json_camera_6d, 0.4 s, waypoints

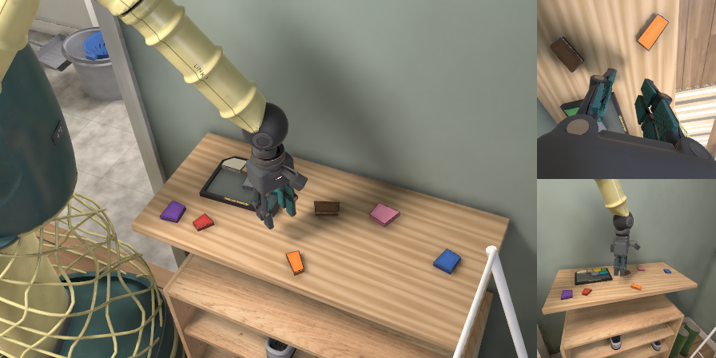R 15 64 1349, 9 70 71, -83 45 -33, 43. Base. Camera 1076, -10 -70 -71
{"arm": {"position": [0.015, 0.064, 1.349], "rotation": [0.553, 0.557, -0.619, -0.828, 0.451, -0.333], "gripper": 0.043}, "base": [0.000, 0.000, 0.000]}

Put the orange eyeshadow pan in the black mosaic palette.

{"arm": {"position": [0.050, 0.142, 1.312], "rotation": [0.293, 0.657, -0.695, -0.951, 0.277, -0.138], "gripper": 0.043}, "base": [0.000, 0.000, 0.000]}
